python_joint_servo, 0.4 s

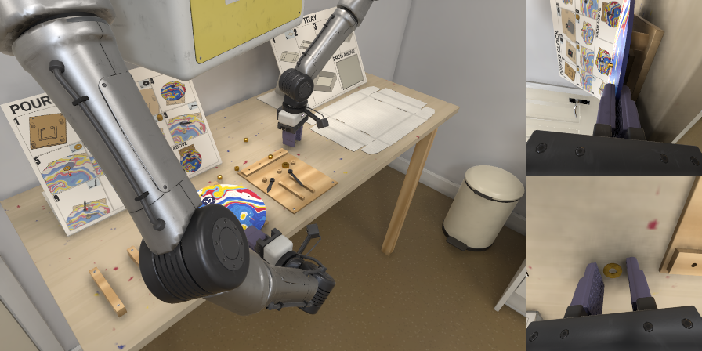R joints -38 68 -43 118 9 -46 65, 42 -379 16, 0 0 -100, -4 100 0, 30. L joints -38 8 -67 55 -139 -90 46, -84 19 28, 97 -22 0, 0 0 -100, 4. Torso joints 543. Base. Camera -399 448 624, 43 -65 -63, -83 -56 1
right.servo_j([-0.668, 1.179, -0.751, 2.057, 0.151, -0.800, 1.142])
right.gripper.move(0.030)
left.servo_j([-0.659, 0.136, -1.178, 0.961, -2.425, -1.578, 0.808])
left.gripper.move(0.004)
torso.move(0.543)
base.move(0.000, 0.000, 0.000)

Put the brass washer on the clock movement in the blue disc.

right.servo_j([-0.660, 1.163, -0.753, 2.035, 0.154, -0.793, 1.136])
right.gripper.move(0.000)
left.servo_j([-0.658, 0.137, -1.178, 0.962, -2.425, -1.578, 0.811])
left.gripper.move(0.000)
